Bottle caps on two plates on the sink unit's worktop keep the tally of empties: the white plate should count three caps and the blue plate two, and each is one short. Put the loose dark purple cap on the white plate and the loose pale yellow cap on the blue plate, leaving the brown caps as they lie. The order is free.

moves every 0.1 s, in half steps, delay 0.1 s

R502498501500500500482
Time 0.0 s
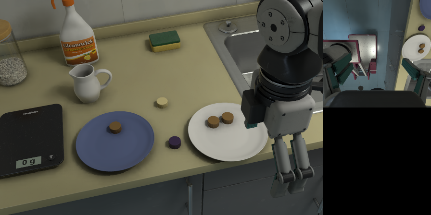C545 R534618339500600500479500598120e582546267

R496504511500502500500
R486514527500506500465
R473526548500508500500
R462538567500510500481
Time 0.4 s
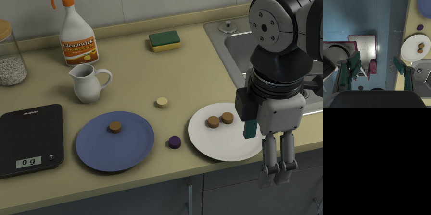C545 R531620343500600500482500598085e580545269

R456544580500510500500
R457546582502510501476
R457548582502512501500
R457548582501512503500
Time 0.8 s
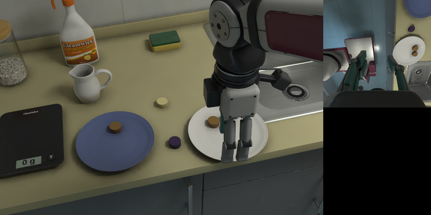C545 R522631360501600500489501599050e566545285

R454550586501512503500
R454550586502512501500
R454554584502512501500
R456558580502512501500
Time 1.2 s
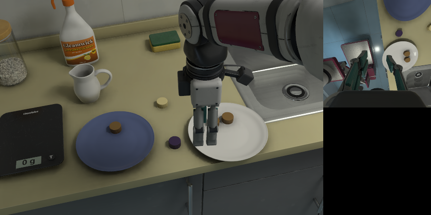C545 R511642379501600499499501600050e551551304

R459562577502512501500
R459562575501512503500
R466556567503510503500
R472550556504510501500
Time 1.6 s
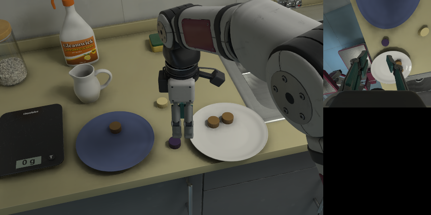C545 R502657396501600499508501600050e538563321

R479540542502508501500
R486526527502506501500
R493510514
hold
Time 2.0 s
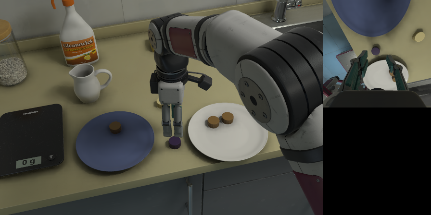C545 R498665404501600500513500599050e532571330

R500496500
hold
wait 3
R503492497
hold
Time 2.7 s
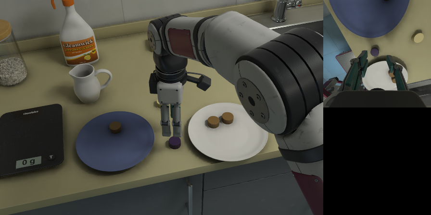C545 R497666405500600500513500599050e532572330

hold
hold
R504508495
R503524492
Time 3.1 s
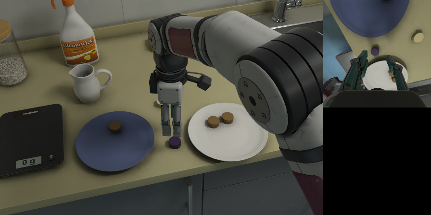C545 R498665404500600500513500599050e532572330

R503534491
R503538491
R502534494
R501528496
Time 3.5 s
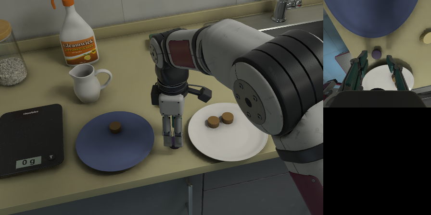C545 R498674403500600500513500599050e531573331

R503520497
R503514497500502500474
R501506496
R501500498
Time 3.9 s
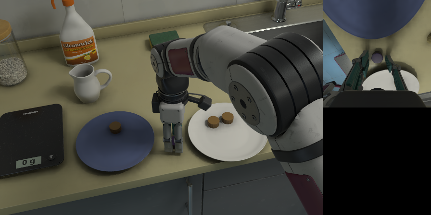C545 R498679402501600500514500599035e530575332

hold
hold
R503478499499502502500
R506454500499506502500
R529436502500514500500
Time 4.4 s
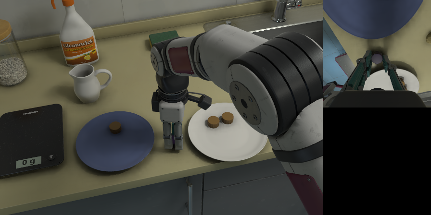C545 R498676402500600500515500599029e530574332

R556432504500520500500
R585454506500524500500
R602480506500528500500
R604494504498530499500
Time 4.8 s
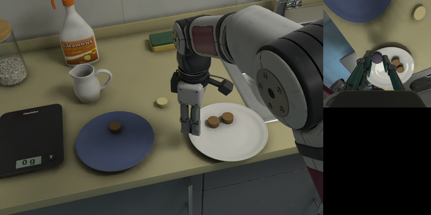C545 R512666403500600500531500595029e537568328

R594500505500530500500
R575518503501528498500
R557532501501526498500
R534538501500524500500
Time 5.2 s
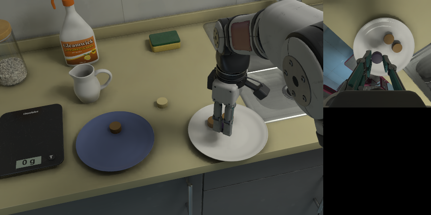C545 R530669404500600500551500586029e543565328

R516536501500520500500
R506530500500512500500
R503518499500504500500
R503506499
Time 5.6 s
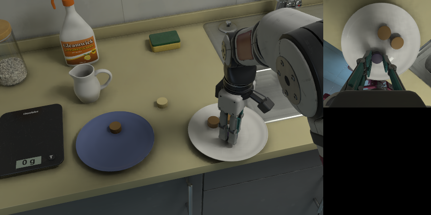C545 R534677405500600500561500579029e543568331

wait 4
R500498500
hold
hold
hold
R501498498500500500521
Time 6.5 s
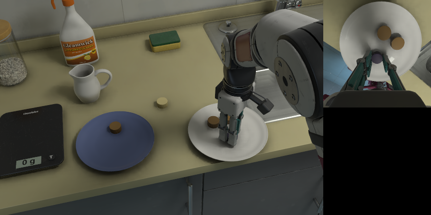C545 R534677405500600500561500579029e542568332

hold
hold
hold
R502486501
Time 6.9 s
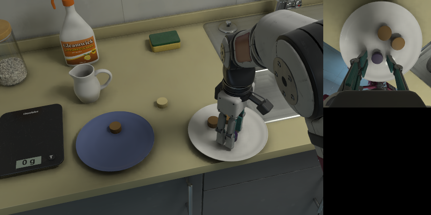C545 R533678405501600500561500579050e542568332

R500466500
R486450510
R464444526501500503500
R443456544
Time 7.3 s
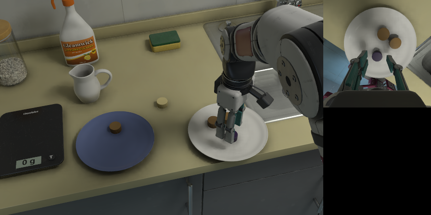C545 R532672406500600500561500579050e542567330

R425476559503500503500
R416494564503500503500
R417500562502500505500
R420500561504500506500
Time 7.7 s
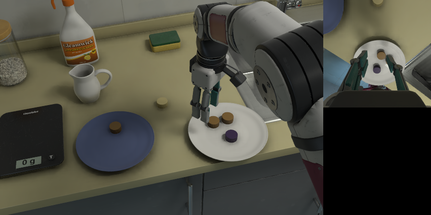C545 R517666418498600501561500579050e537575337

R422498560504500506500
R426498555504500506500
R439500549504500506500
R453500539504500506500
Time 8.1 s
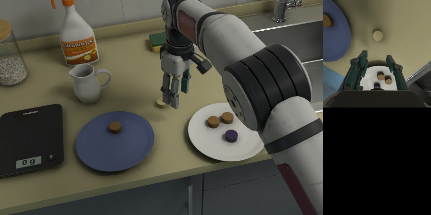C545 R499666431495600503561500579050e530590347

R467500527504500506500
R482498515
R494496506
hold
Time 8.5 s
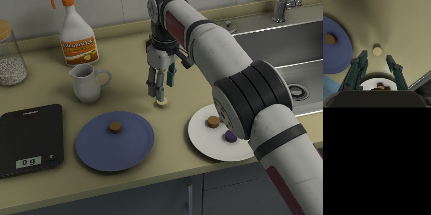C545 R491667438492600506561500579050e528601353

hold
hold
hold
R500514500
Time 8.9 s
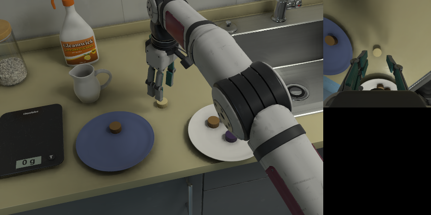C545 R491667438492600506561500579050e528601353

R499532502
R499542502
R499538502
R500530500
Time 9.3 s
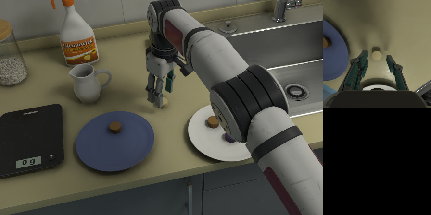C545 R490675439492600506561500579050e528604354

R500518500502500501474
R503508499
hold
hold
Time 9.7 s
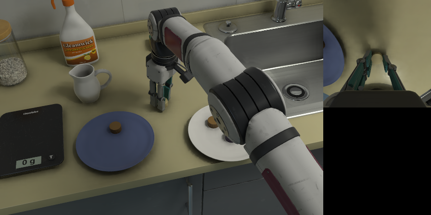C545 R490679439492599506561500579029e527605354

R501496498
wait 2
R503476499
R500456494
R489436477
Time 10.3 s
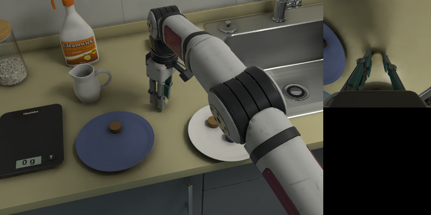C545 R490676439492599506561500579029e527604354

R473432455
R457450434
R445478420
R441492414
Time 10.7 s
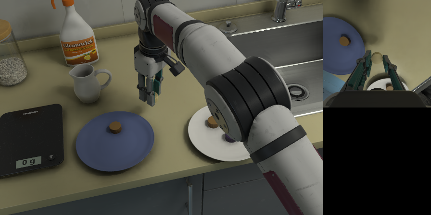C545 R483665428492599507561500579030e525594346

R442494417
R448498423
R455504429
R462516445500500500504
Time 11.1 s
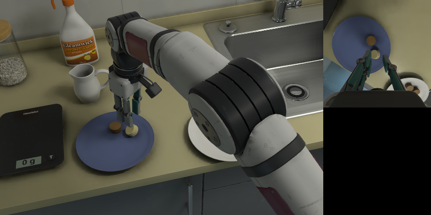C545 R470665411492599507561500579030e519585334

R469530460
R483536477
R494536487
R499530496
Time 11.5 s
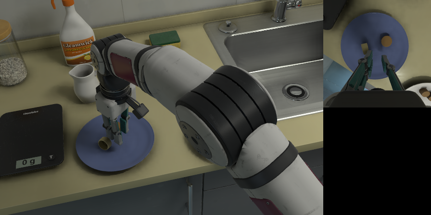C545 R464673403492599507561499579024e515584329

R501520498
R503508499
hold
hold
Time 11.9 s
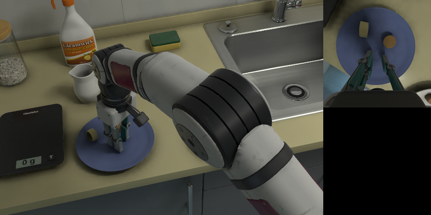C545 R464678403492599507561500579024e514586330

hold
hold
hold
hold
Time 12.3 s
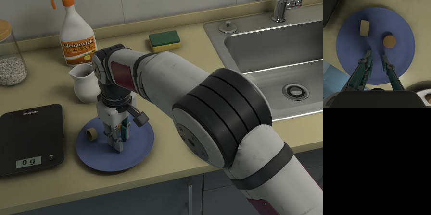C545 R464677403492599507561500579024e514586330

R501480498500500500512
R496464499500500500526
R485450501
R472448503
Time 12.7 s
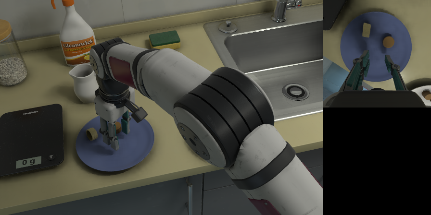C545 R463673403492599507561500579050e514585329

R458462505
R454480505
R461492501
R475496500
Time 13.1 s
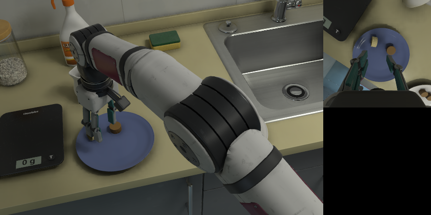C545 R454666404492599507561500579050e511589331

R487496500
R498496499
hold
hold
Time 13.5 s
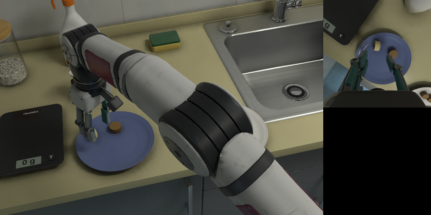C545 R451667404492599507561500579050e509593332

hold
hold
hold
R503494499
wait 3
R494502511493508508486
R486512521486516516500
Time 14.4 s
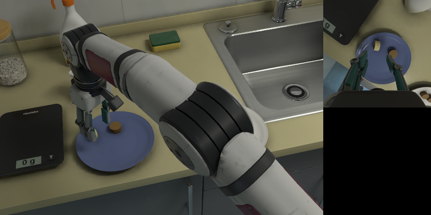C545 R451666405491599506562501579050e509592332

R486520523483520518500
R485522514483520518500
R491520507490512511500
R497514503496504505500
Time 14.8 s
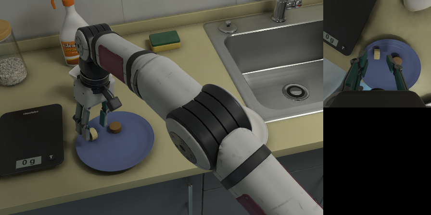C545 R447672409480598496571517568048e511601340

R496506499499502502469
hold
hold
hold
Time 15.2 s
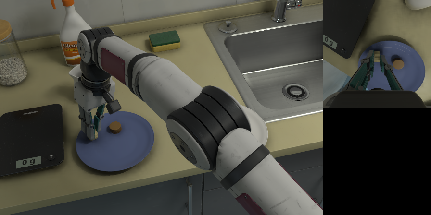C545 R446674409478598495572519567015e511603341

hold
hold
R503496497
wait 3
R501486496507500492500
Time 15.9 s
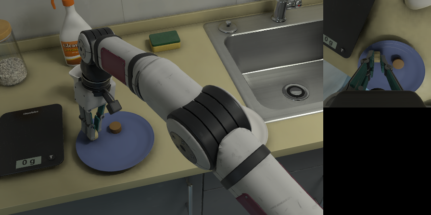C545 R447674409478598496572519567015e511602341

R503476492514500484500
R510468489516500478500
R525466490517502474500
R534476486520502473500
